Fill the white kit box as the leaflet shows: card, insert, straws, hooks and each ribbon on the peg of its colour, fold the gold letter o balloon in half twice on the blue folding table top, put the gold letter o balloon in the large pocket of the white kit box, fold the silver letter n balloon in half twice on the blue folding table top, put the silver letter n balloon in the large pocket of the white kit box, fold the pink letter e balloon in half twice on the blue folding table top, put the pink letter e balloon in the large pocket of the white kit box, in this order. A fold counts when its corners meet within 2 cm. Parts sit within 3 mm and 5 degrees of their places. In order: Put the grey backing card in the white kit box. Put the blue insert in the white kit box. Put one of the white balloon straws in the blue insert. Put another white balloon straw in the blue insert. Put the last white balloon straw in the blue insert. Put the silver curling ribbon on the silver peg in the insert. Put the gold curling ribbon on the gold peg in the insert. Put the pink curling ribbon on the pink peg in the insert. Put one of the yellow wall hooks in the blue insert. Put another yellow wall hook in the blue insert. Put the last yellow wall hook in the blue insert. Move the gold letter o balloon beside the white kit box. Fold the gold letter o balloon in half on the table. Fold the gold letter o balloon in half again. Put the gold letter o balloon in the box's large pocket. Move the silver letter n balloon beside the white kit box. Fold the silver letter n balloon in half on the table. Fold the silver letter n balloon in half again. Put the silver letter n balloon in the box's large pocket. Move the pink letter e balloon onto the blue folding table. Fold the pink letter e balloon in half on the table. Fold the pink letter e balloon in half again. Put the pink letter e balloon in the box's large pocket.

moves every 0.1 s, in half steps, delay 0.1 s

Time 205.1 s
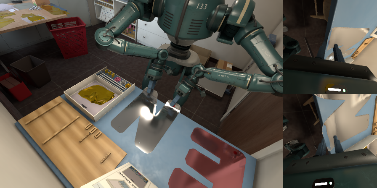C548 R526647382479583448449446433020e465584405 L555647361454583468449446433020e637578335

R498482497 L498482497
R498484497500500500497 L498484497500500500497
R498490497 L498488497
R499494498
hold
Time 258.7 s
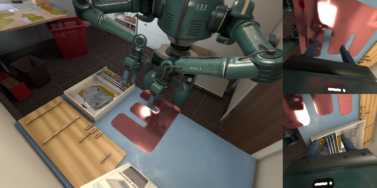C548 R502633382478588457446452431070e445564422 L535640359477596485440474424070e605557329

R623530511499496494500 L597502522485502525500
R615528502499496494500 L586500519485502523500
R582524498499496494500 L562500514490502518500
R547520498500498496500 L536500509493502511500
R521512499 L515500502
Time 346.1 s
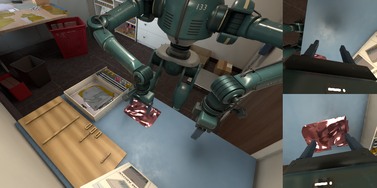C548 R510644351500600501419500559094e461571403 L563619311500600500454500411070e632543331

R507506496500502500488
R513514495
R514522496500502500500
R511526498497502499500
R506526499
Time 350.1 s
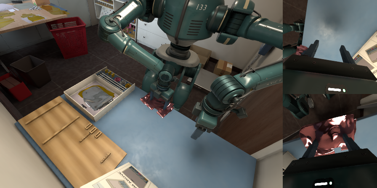C548 R537652365500600500576500435081e474567392 L563619311500600500454500411070e632543331

R504506502500490500500
R502506503500496500500
hold
hold
R499490503
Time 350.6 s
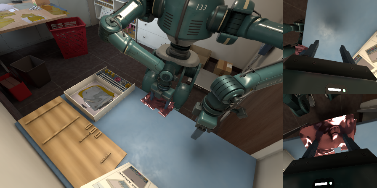C548 R538652365500600500579500439081e475567392 L563619311500600500454500411070e632543331

R499470503
R500448500500502500500
R501440502497508499488
R500458507490526499500
R499480514483546499500
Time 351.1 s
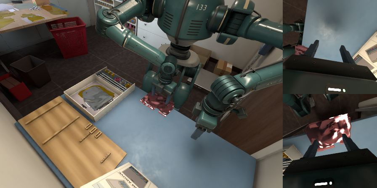C548 R538640366500600496573497432070e472560393 L563619311500600500454500411070e632543331

R500494516477560497500
R500500519477566497500
R499502522476568498500
R498502520475568496500
R498500520475568496500
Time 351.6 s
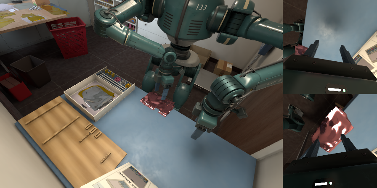C548 R538639371494597475520476405070e470563394 L563619311500600500454500411070e632543331

R497500523476568498500
R497500523475568496500
R495500524475568496500
R495500524476564498500e535534489
R497500518480554498500e541510483
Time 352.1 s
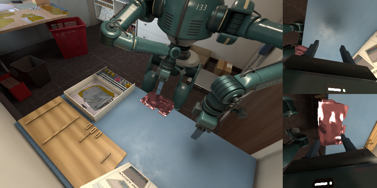C548 R537639378476589462461455419070e477573392 L563619311500600500454500411070e632543331

R498506513486538499500e531494482
R497512507493520500500e522496489
R498510504497508499500e510500497
hold
R500500500500500500500
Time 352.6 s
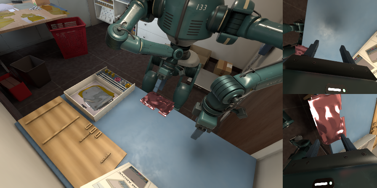C548 R536641380470587460447450432070e482573390 L563619311500600500454500411070e632543331

hold
R500502500
R501516502494500506500
R502530503488500512500
R502542503485500514500
R500548500482500513500
R492544491484500512500
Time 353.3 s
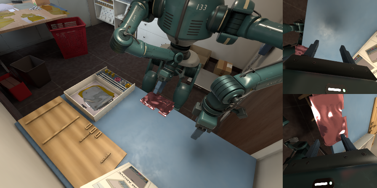C548 R536648380463580453451440437070e490579389 L563619311500600500454500411070e632543331

R487532482487500510500
R484518477491500508500
R482506478493500504490
R488490488
R496478498500500500479
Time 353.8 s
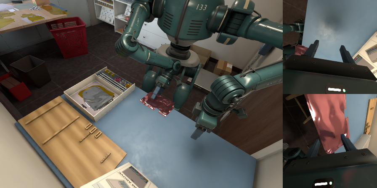C548 R532654375457572445456430443064e491580388 L563619311500600500454500411070e632543331

R504476502
R505478504500500500483
R501478502
R500480500500500500483
R499480498e501480495
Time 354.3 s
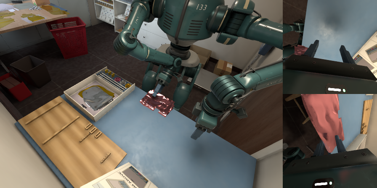C548 R533648376457572445456430443029e491577388 L563619311500600500454500411070e632543331

R498478497501500502487e502474492
R498480497e499478494
R495484496500500500497
R495488496
R499494498500500500497
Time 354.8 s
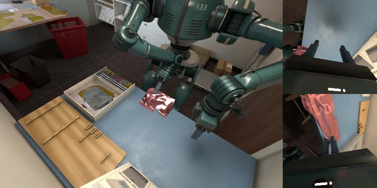C548 R532642375457572445456430443009e490572387 L563619311500600500454500411070e632543331

hold
R500500500500500500507
R500500500500500500495
hold
hold
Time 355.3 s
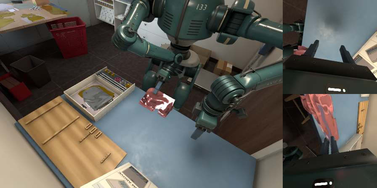C548 R532642375457572445456430443002e490572387 L563619311500600500454500411070e632543331

hold
hold
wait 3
R496488493503500498508e495474496
R489472486505500497500e487446494
R482456478508500493500e470434501
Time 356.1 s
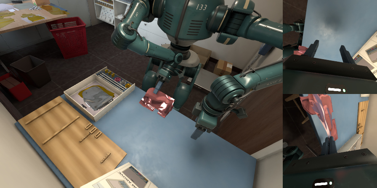C548 R531639373458573447455432442002e489566386 L563619311500600500454500411070e632543331

R479446473509500492500e453442511
R479436473509500492500e449444516
R480426475509500495500
R482418478507500496500
R483412480505502497500
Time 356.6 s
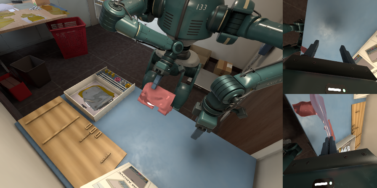C548 R526620366463580453451440436002e476550391 L563619311500600500454500411070e632543331

R481410483505502497500
R472412489505500497500
R448430498504500495500
R422448509
R404472522502500499500
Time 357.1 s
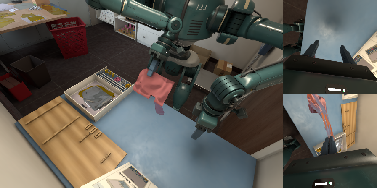C548 R514599365466583456449444435002e461537404 L563619311499600500454500411070e632543331

R396490529
R390498530502500499500
R390498530
R391498532502502499500
R391498532
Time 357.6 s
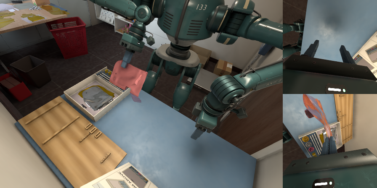C548 R484597373467584457448446434002e440541436 L563619311499600500454500411070e632543331

R391500532
R393498531502500499500
R395498530
R402498528
R429498521
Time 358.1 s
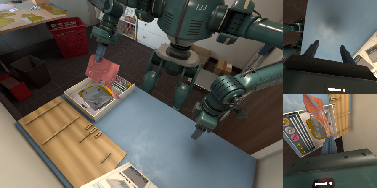C548 R455597382467585458448447433002e436549470 L563619311499600500454500411070e632543331

R454498513
R478500506
R494500501
hold
hold
